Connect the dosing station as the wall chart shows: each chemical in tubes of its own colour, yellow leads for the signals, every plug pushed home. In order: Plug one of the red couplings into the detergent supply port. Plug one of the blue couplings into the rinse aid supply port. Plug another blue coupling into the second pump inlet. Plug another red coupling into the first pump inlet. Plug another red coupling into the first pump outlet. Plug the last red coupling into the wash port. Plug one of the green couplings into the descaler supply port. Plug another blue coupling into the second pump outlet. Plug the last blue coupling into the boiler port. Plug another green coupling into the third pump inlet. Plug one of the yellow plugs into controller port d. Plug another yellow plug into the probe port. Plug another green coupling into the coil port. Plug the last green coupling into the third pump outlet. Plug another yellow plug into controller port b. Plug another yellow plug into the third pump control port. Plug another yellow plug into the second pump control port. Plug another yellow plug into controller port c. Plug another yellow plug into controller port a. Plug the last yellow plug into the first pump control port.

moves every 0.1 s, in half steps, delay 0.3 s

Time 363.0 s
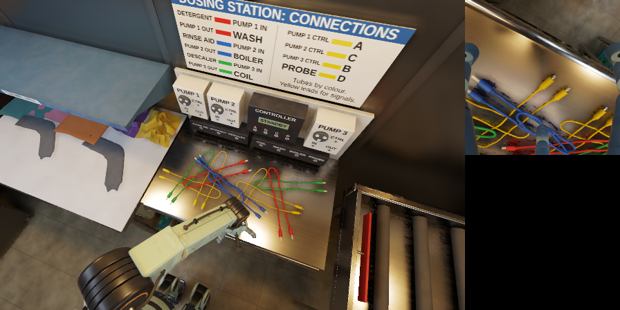C561 R498732291500600500408500538142t500418647i571541647m429541647e444618245

hold
B501498500
B504493500
B507486500
B511479500
B514473500
B516470500
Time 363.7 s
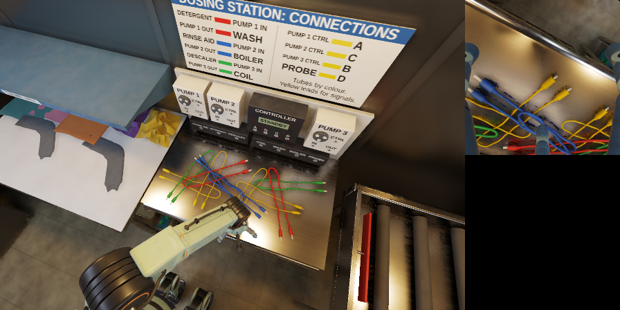C561 R500731291500600500408500538142t500418647i571541647m429541647e446618245

B517468500
B517467500
B517467500
B515471500
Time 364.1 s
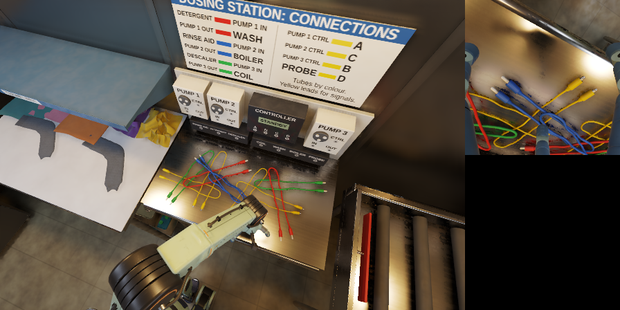C561 R514732293500600500408500538142t500418647i571541647m429541647e458618246

B513475500
B511480500
B508486500
B504493500
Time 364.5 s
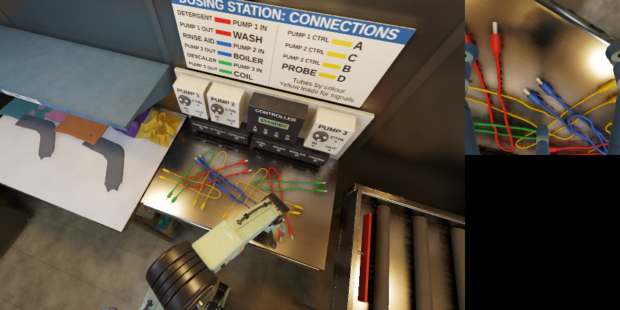C561 R530732294500600500408500538142t500418647i571541647m429541647e474618248

hold
hold
R491492511494496496500t500507500i494497500m506497500 B500500500
R484486527487490493500t500512500i490494500m510494500
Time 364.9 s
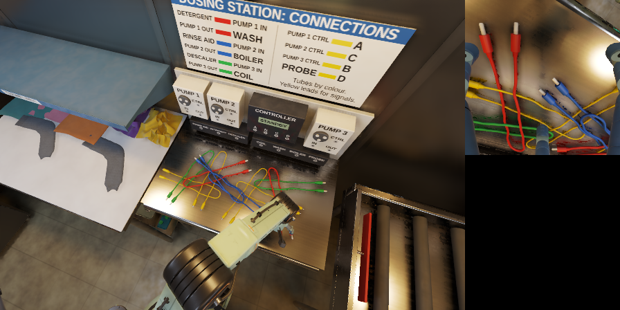C561 R536732295500600500408500538142t500418647i571541647m429541647e482618249

R472482548481486486500t500511500i490494500m510494500
R458482565479484482500t500509499i491495499m509495499
R455484576480482480500t500506500i491495500m509495500
R457488583482482478500t500505500i490495500m510495500
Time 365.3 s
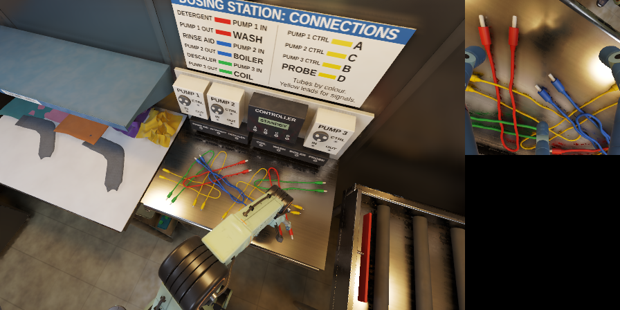C561 R533729299504600493406506533129t500427647i563536647m437536647e480618250

R456494587486484479500t500505500i490494500m510494500
R453498584490484479500t500507500i490494500m510494500
R453504582492484477500t500508500i490494500m510494500
R453506582494484477500t500508500i490494500m510494500
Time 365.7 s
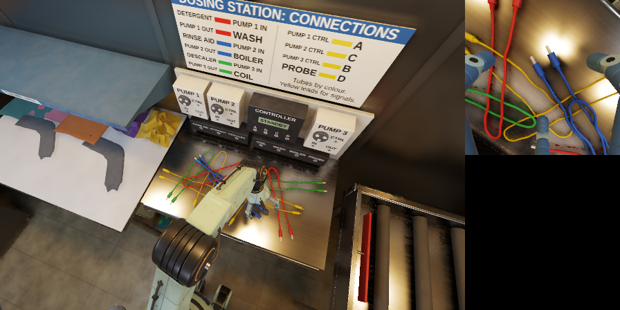C561 R524726315521596481405525518107t500436647i552530647m448530647e474622260

R454508586496482478500t500508500i490494500m510494500
R456510587498482476500t500508500i490494500m510494500
R457512583502482476500t500509500i489494500m511494500
R459512581504480476500t500511500i489494500m511494500
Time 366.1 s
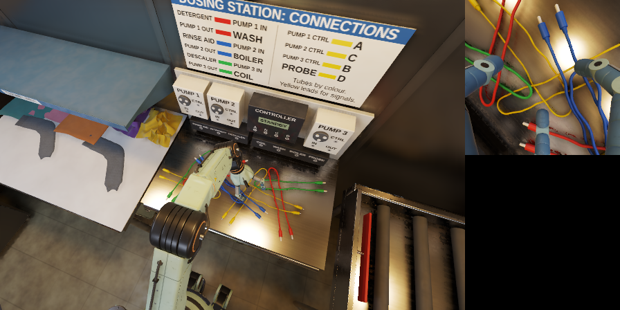C561 R514727334540589478409541505082t500445647i540523647m460523647e468629272

R463516579504478474500t500512500i490494500m510494500
R465522579506478472500t500512500i495497500m505497500
R472524574510476473500t500512500i496498500m504498500
R480524565512476475500t500506499i498499499m502499499
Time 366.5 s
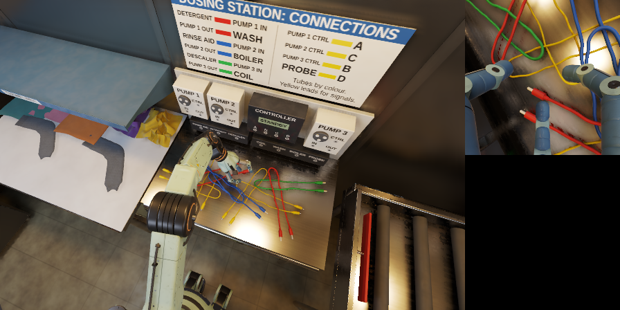C561 R506729352558580486418557493055t500457647i528516647m472516647e460638283

R492524551516476477500t500508497i488493495m512493495
R498526542516476477500t500505500i499500500m501500500
R504526528516476481500t500507498i492495497m508495497
R507522517513480485500t500515495i484491492m516491492
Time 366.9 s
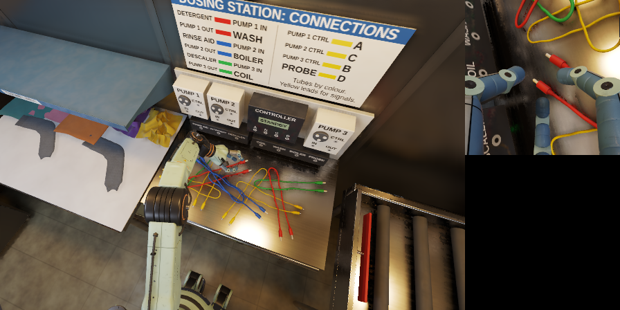C561 R501733368573568502433573485039t500469646i522513646m478513646e453648290

R509516507511486491500t500500501i504502501m496502501
R508512503508490495500
R504506500504494496500
R502502500
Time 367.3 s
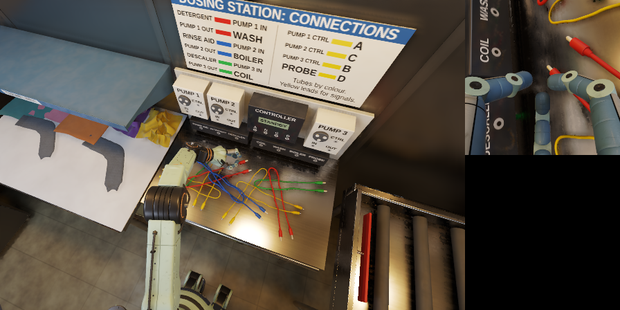C561 R502738375580557521446582484011t500482643i509506641m490506641e452650292

hold
hold
hold
R504506500
R510514501t500505498i495497498m505497498
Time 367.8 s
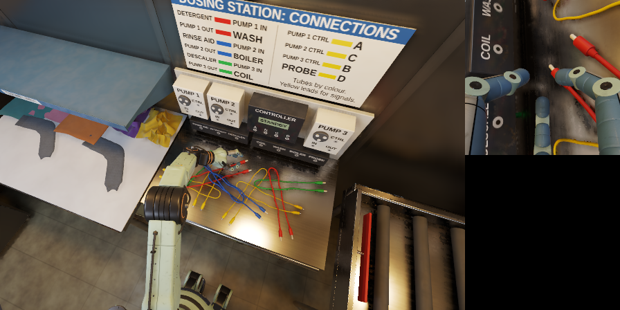C561 R502739375580554525448584484034t500475646i522513646m478513646e452650292

R516522501t500501500i501500500m499500500
R516528501t500506498i493496497m508496497
R512528501t500511496i486492494m514492494
R508524501t500498501i502501501m498501501
R504520500t500495502i506503503m494503503
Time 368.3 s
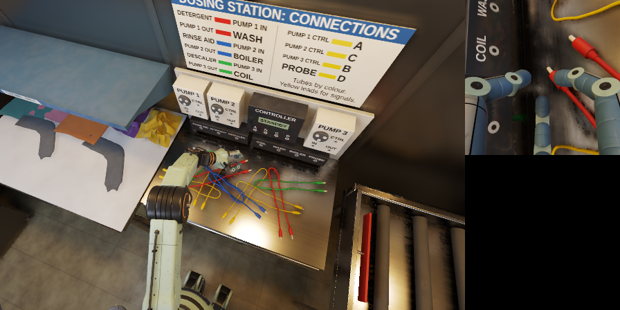C561 R504742375580554525448584484029t500477645i520511645m480511645e453652293

R502514500
hold
Ri501501501
hold
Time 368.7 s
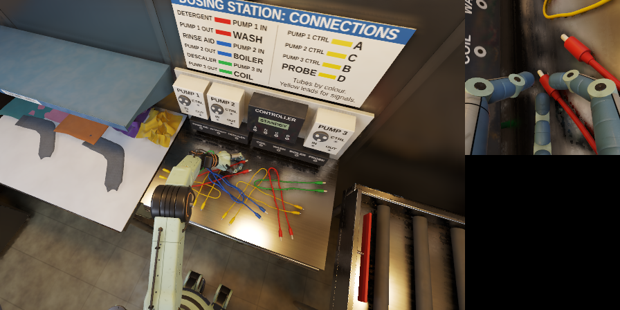C561 R506747375580554525448584484024t500479646i517510645m483510645e454655295

hold
Rt500504500i496498500m504498500
hold
Rt500504500i495497500
Rt500504500i495497500m504498500
Rt500504500i495497500m504498500
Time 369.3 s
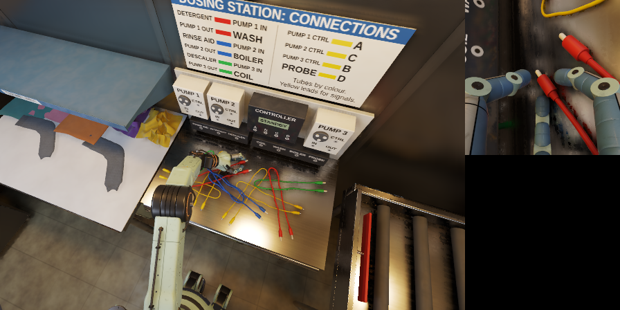C561 R506748375580554525448584484030t500477646i520512647m480511646e454656295

Rt500504501i495497500
Rt500504500i495497500m504498500
Rt500505500i499500499m499500500
Rt500505500
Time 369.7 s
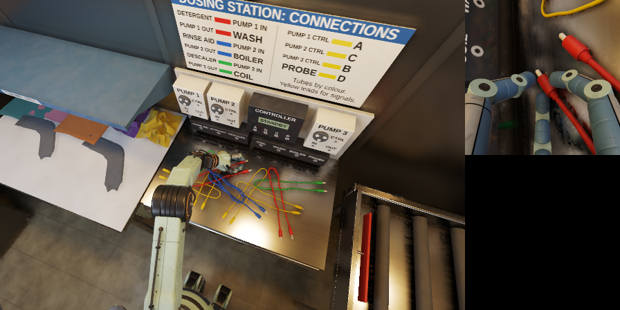C561 R506748375580554525448584484018t500483646i514508647m485509646e454656295

Rt500505500i500501499m500501499
Rt500505500
Rt500505500
Rt500502500i499500500
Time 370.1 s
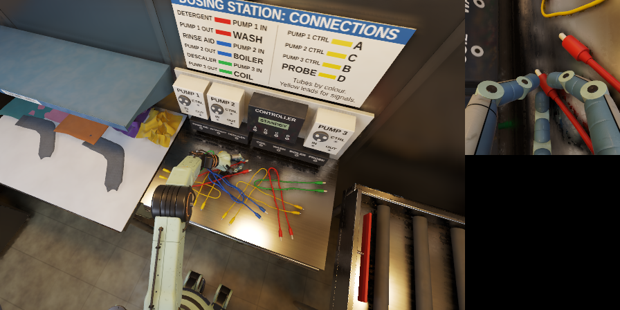C561 R506748375580554525448584484013t500488647i513507647m485508647e454656295

Rt500503497i494497497m506497497
Rt500507495i487493493m513493494
Rt500512492i481489488m519489489
Rt500511493i482491488m518490489
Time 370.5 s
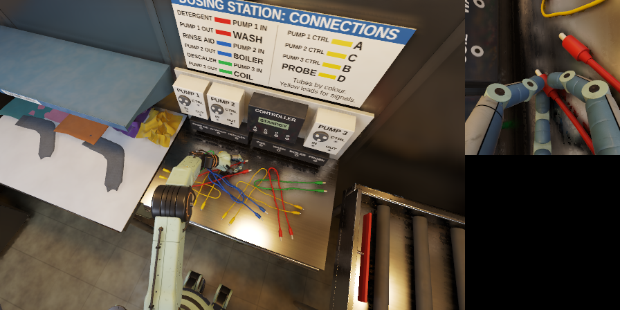C561 R506748375580554525448584484010t500494647i513507647m485509646e454656295

hold
Rt500508495
Ri483493490m515495491
Rt500497504i503504502m501503503
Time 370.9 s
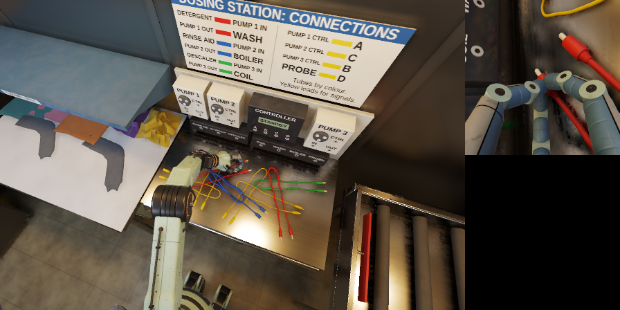C561 R506748375580554525448584484000t500498643i510503645m489503644e454656295

hold
Rt500498503
Rt500502499i493498498m506499497
Rt500509495i485492493m514494492
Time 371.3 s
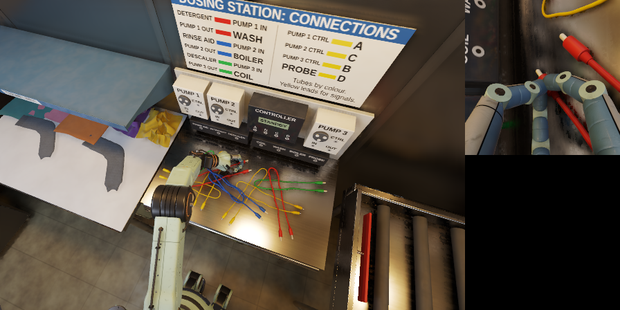C561 R506748375580554525448584484000t500498644i510504645m489502644e454656295

Rt500515490i478489487m521491486
hold
Rt500510494i483492490m518493490
Rt500511493i481492488m519493488
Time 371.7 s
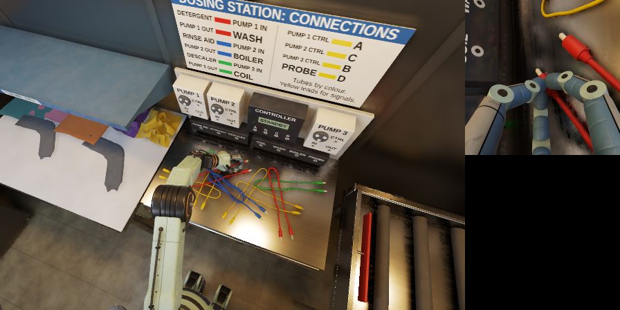C561 R506748375580554525448584484002t500497646i511505646m489504646e454656295

Ri481491488m520493488
Rt500509494i483492490m517494490
Rt500497498i493498495m507500495
R500500500t500484501i505505500m495507500
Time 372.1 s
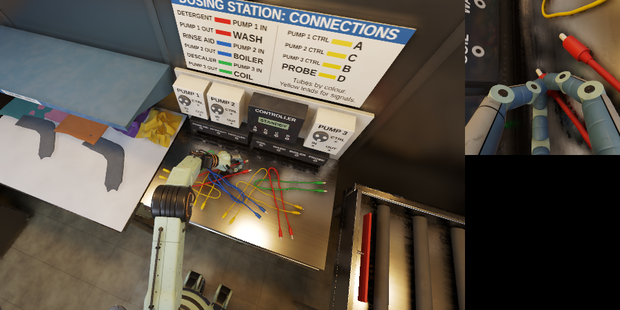C561 R506748375580554525448584484000t500499645i510503646m490502645e454656295

Rt500480502i510508501m491509501
R500500500
Rm494505502
hold
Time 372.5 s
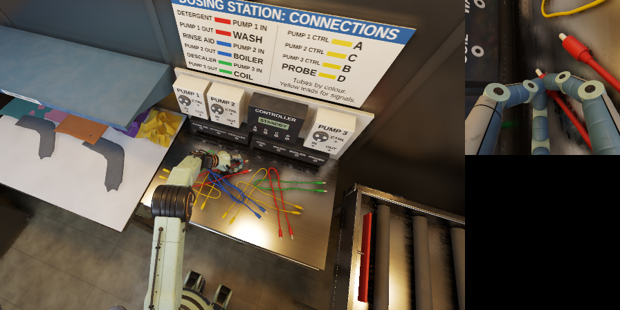C561 R506748375580554525448584484002t500494644i510503644m489503644e454656295

hold
R500502500498500504500
R502506502497500510500
R502506502497500512500
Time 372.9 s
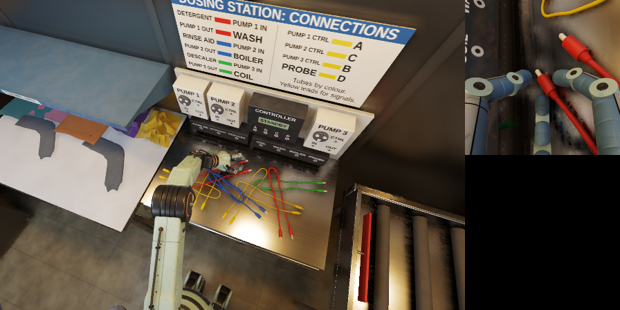C561 R506748375580554525448584484028t500478646i519511646m481511646e454656295

R502506502497500510500
R500506502497500508500
Ri500503501
Rm499504501
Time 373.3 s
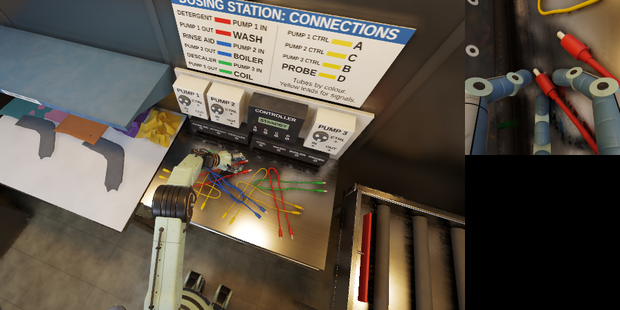C561 R506749376577559524444581483028t500477646i520510646m481510646e455655294

Ri499504501m498504501
Ri499505501m498505501
Rt500505500i495501501m503501501
Rm504500501
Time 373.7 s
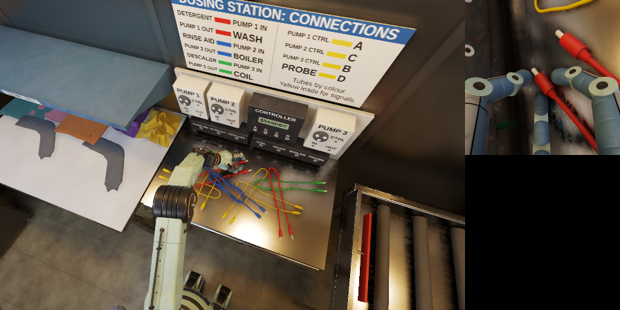C561 R506749376575562524441579482027t500477646i520509646m482509646e456655294

Rt500505500i495500500
Rt500501500i498501500m501501500
Rt500505498i493498497m507498497
Rt500510495i486494493m513494493
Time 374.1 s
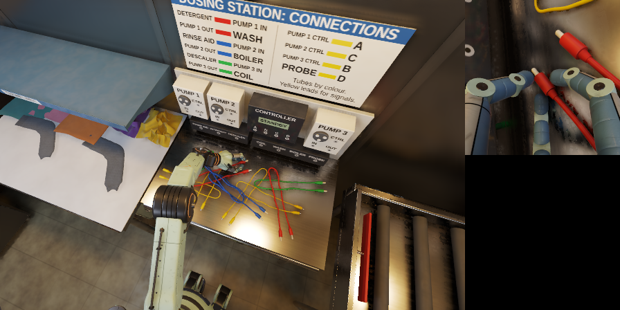C561 R506749376575562524441579482022t500481646i517508647m483508646e456655294

Rt500515493i480490489m519491489
Ri481491489m519491489
hold
Rt500505497i483494490m518494490
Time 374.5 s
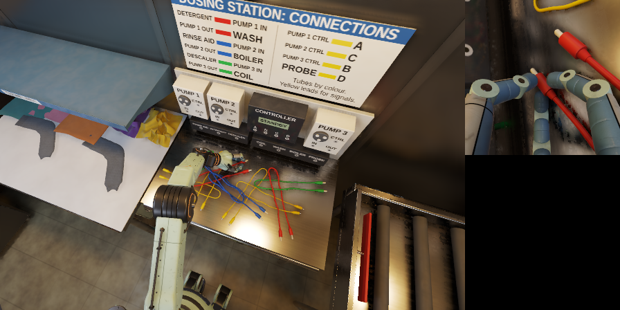C561 R506749376575562523441579482012t500487644i513506645m486506645e456655294

Rt500504498i484495491m516495491
Ri485496492m515496492
Rt500503498
hold
Rt500503499i486497493m515496493
R500498500
R502494500t500504498i485496492m516496492
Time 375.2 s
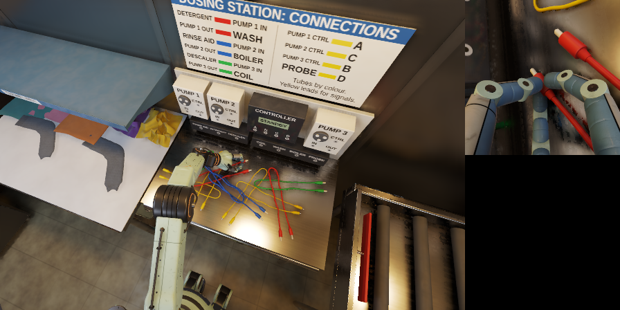C561 R506749376575562524441579482007t500491643i512504645m487504645e456655294

R502488498t500503498i485497492
R502484498t500502499i487498493m514497493
R502480500t500501500i487498494m513498494
R500476500
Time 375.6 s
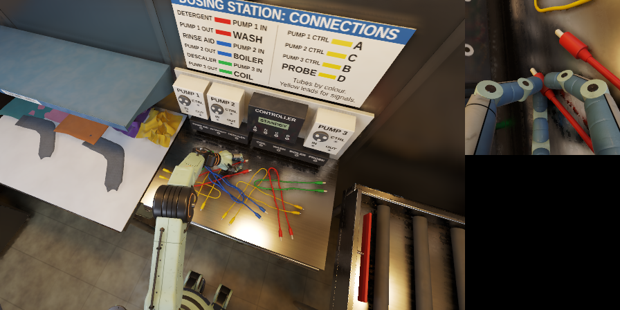C561 R507749376575562524441579482007t500491643i512504645m487504645e456654294

R500472500
R500476500i488498494
R500484500t500500499i488499495m512498495
R500492502i489500495m511499495
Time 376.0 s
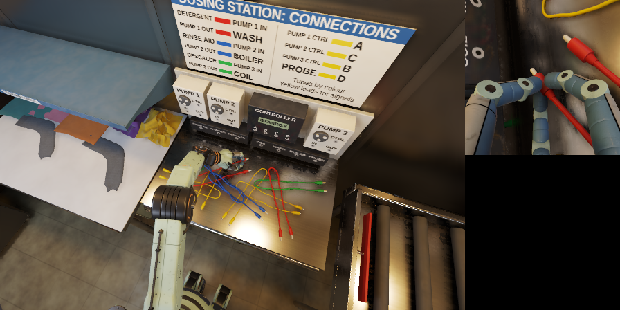C561 R507744376575562524441579482008t500491643i512504645m487505645e456652293

Rt500499500
R500500500t500501500i488498494m513498494
Rt500503499i484496492m517496491
Rt500504498i483495491m518495490
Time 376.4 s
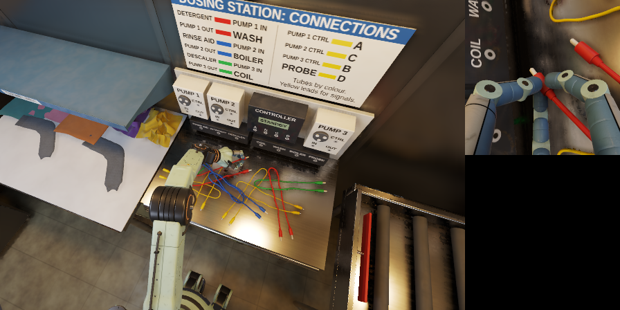C561 R507741376575562524441579482008t500491643i512505645m487505645e456650291

Rt500503499i484496491m517495491
Rm516496492
Rt500501500i485497492
Ri486498493m515497493
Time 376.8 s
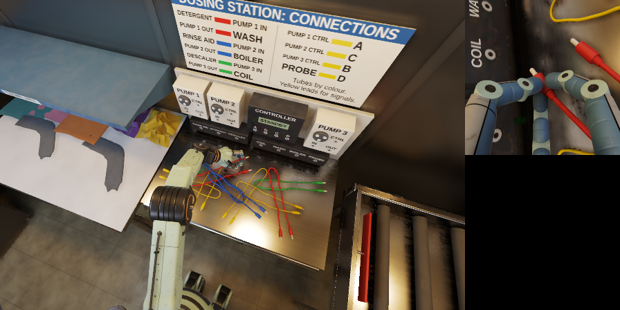C561 R507741376575562524441579482007t500492643i512505645m487505645e456650291

Rt499500500m514498493
Ri487499494
Rt500499500i488499494m513498494
hold
Ri487499494m514498493
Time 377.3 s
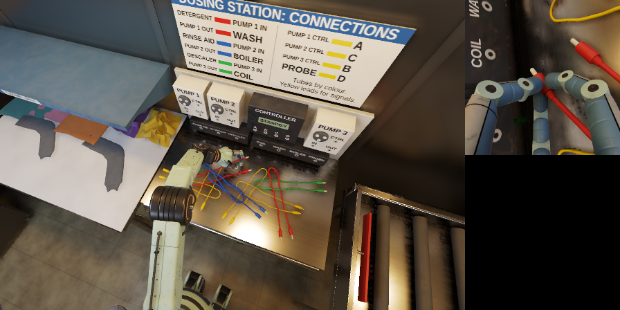C561 R507741376575562524441579482008t500491643i512505645m487505645e456650291

Rt500501500i485498493m515497492
Rt500503499i484497492m517497491
Ri483497491m517496491
Rt500502499m517497491
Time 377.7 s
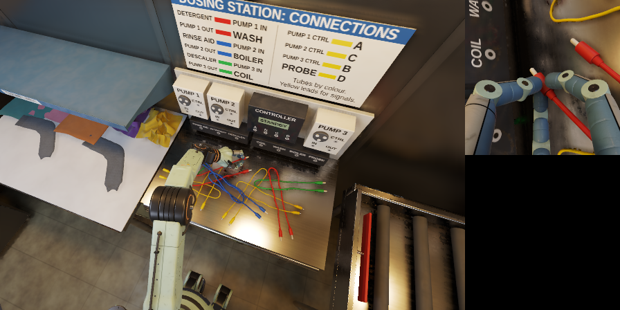C561 R507741376575562524441579482008t500491643i512505645m487505645e456650291

Rt500501500i484497492m516497492
Ri485498493m515498493
Rt499500500
Rt500499500i486498493m514498493
Ri487499494m514498494
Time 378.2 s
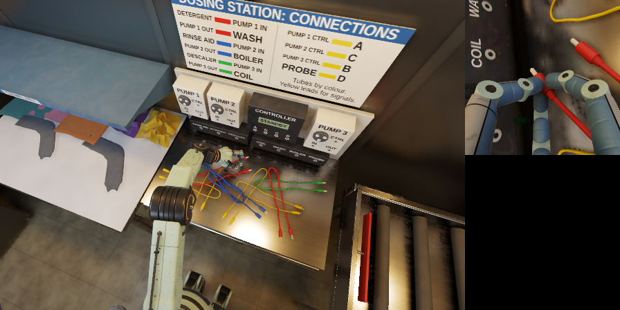C561 R507741376575562524441579482007t500492643i512505645m487505645e456650291

Rt500499501m513499494
Ri485498492m515497492
Rt500501500m516497492
Ri486498493m515498493
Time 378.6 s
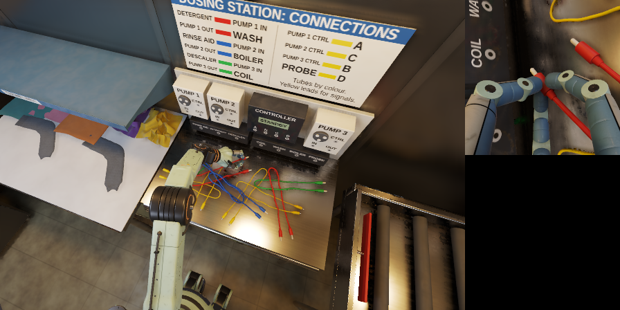C561 R507741376575562524441579482008t500491643i512505645m487505645e456650291

R496494500498492500500t500500499i487499494m514498494
R492490499496484498500t500499500m513499494
R484486503494476497500
R471486508492470495500t500501500i485498493m516497492
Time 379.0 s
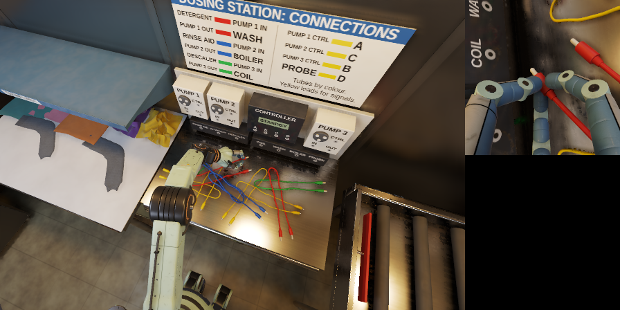C561 R507741376575562524441579482008t500491644i512505645m487505645e456650291

R463486515492468495500t500503499i483497492m518496491
R454488520492466495500i483497491
R450492524494466496500t500502499m517497491
R446494525494466496500t500501500i485498493m516498492
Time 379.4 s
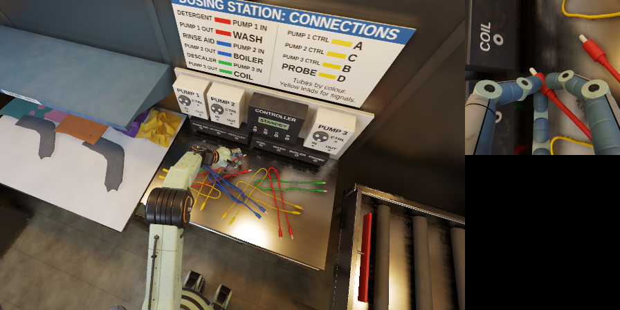C561 R503738377572561534447579469009t500490643i512505645m487505645e455645288

R441496529492466495500t500499500i486498493m515498493
R443498531493466493500m514498493
R445500531493466493500t500499500i487499494
R451502530493468493500i486498493m515498492
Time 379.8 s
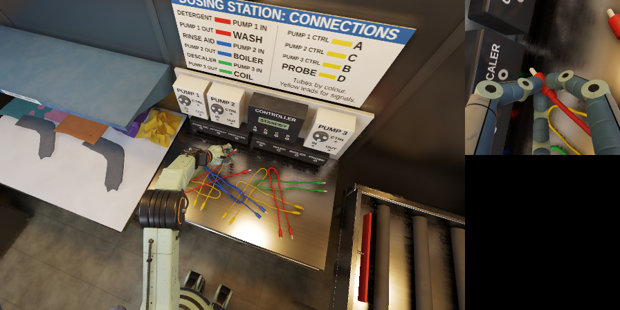C561 R492736383563561548460579453008t500491643i512505645m487505645e452641286

R459500531493468493500t500502500i484497492m517497491
R463500531493468493500t500503499i483497491
R474498528495470494500i482497491m518496491
R484498525497476494500t500501499i484498492m516497492
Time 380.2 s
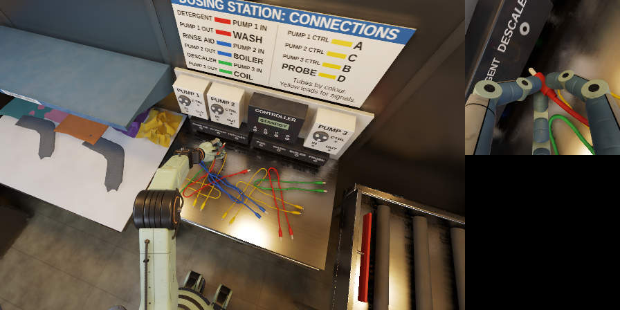C561 R480736390553561559478577440008t500490643i512505645m487505645e449641286

R492498525498486496500m515498493
R494498526500494500500t500499500i485498493
R497500516
R500500504500498500500t500501500i484497492m516497492
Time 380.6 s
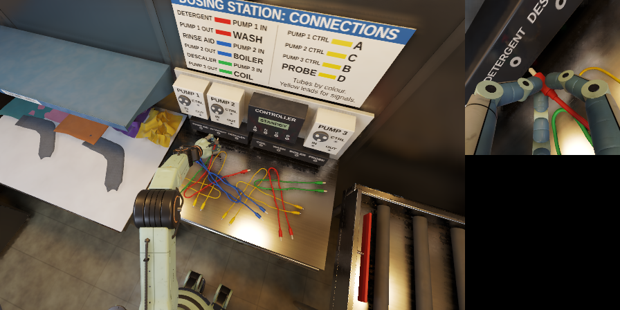C561 R473736396543561566496575434008t500491643i512505645m488505645e449642287

Ri483497491m517497491
Rt500502499i482496490
Ri483497491
Rt500501500i484498492m516498492
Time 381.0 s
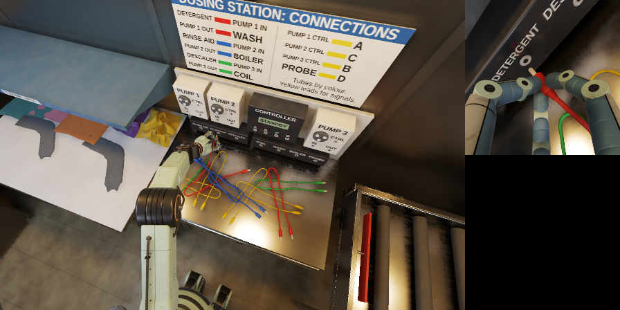C561 R472736400541561568499574433008t500490643i512505645m487505645e449644288

hold
hold
R503498506496504500500t500499500i485498493m515498493
R507498515492506501500i486498493m514499493
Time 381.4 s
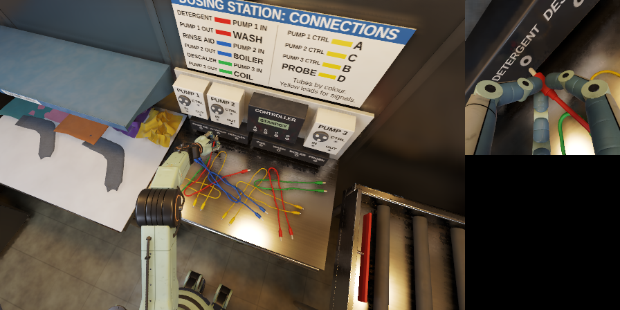C561 R472735400541561568499575433008t500491643i512505645m487505645e450644288

R505498514492506503500t500498501i487499494m513499494
R505498512494504503500t500499501i485498493m515498493
R503498506496502502500t500501500i483497492m517497492
R502500502i484497492m516497492
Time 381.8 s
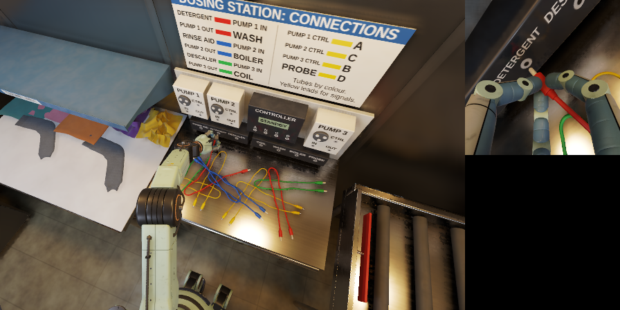C561 R473735401542563565497573431008t500490643i512505645m487505645e449645289

Ri485498493m515498493
Rt500499500i486498494m514499494
Ri487499494m513499494
hold
